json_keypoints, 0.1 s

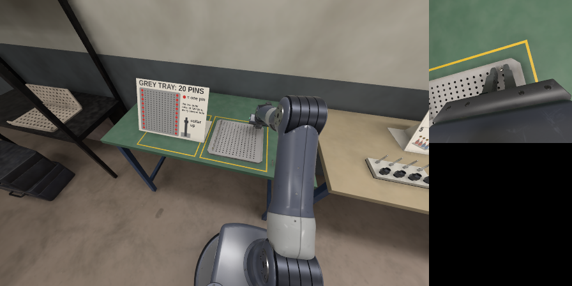R 731 85 35, 52 1 -85, 1 -100 0, 16. Base. Camera 17 173 665, 62 16 -77, 25 -97 0
{"arm": {"points": [668.0, 83.6, 137.3, 730.7, 102.7, 35.1, 731.1, 66.4, 35.1]}, "base": [0.0, 0.0, 0.000]}

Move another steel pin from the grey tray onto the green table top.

{"arm": {"points": [668.1, 83.7, 137.3, 730.8, 98.3, 35.1, 731.1, 70.9, 35.0]}, "base": [0.0, -0.2, 0.000]}
